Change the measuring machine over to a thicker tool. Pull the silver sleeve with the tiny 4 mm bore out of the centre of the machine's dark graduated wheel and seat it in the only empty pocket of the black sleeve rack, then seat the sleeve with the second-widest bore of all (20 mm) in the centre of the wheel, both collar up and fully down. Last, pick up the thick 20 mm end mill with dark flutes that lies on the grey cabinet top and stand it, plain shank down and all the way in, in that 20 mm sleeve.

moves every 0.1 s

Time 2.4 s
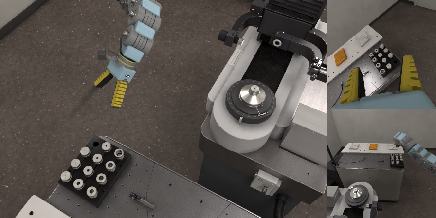C555 R454709409447570452443512581092e479679494

hold
B504500500
B515500500
B530500500
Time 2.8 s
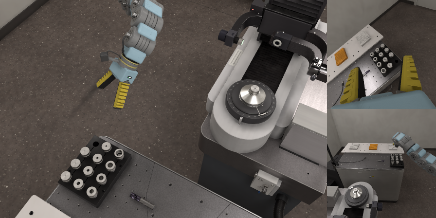C555 R457709407447570452443512581092e481680492

B543500500
B552500501
B556500501
B556500500
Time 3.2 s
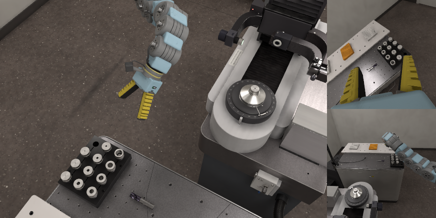C555 R478709395447570452443512581092e500680482

B551500500
B541500500
B529500500
B514500500
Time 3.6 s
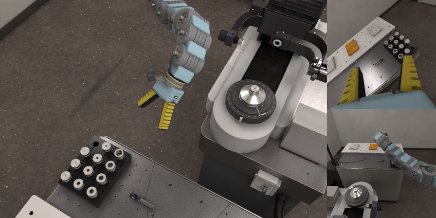C555 R493709386447570452443512581092e517679472

hold
hold
hold
hold
hold
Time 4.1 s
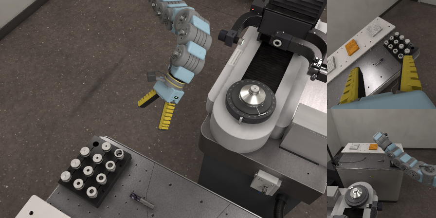C555 R492709387447570452443512581092e517679472

R507505502496504494470
R516510504492509487500
R526515507488513479500
R532518509486515475500
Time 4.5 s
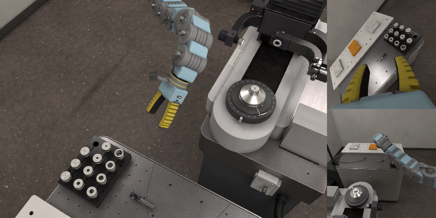C555 R499713388454573450458532585063e517682474

R528516510489514478500
R521511508493510483500
R519508507495508486500e499502510
R518509508495509487500e492514504
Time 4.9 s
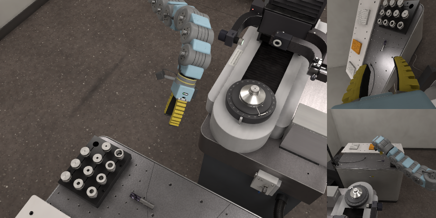C555 R510719392466578447485552584063e517684480

R520510509495509485500e484521499
R525514513495512481500e480523497
R532517517495515477500e478523497
R535519521496517474500e477521497
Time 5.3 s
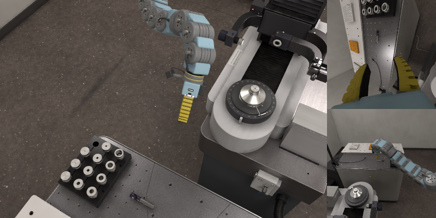C555 R522724398478580444517559579063e509694480

R539521525498519470500e478517498
R540521527500520469500e481515497
R538517527502520471500e487514496
R535517526504520472500
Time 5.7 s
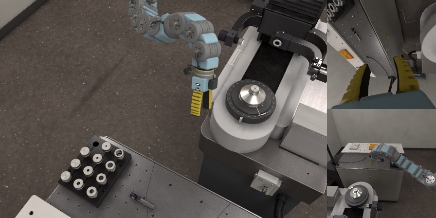C555 R539733409498584445563544564063e502701480

R537516528506522470500
R539516531508524468500
R540515532510525467500
R537514532513526468500
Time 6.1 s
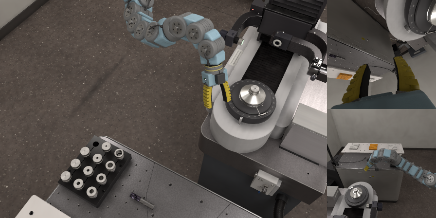C555 R556740422518585450593501536063e499708481

R536511531515526469500
R534510529516526470500
R531508527518526471500
R529507526520526471500
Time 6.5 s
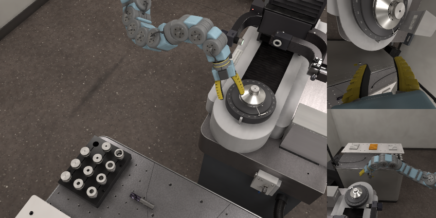C555 R570744434535583457592460498063e501716483

R527507523521526473500e500520508
R524507522523525474500e501520508
R523504519524525474500
R521502517525525475500
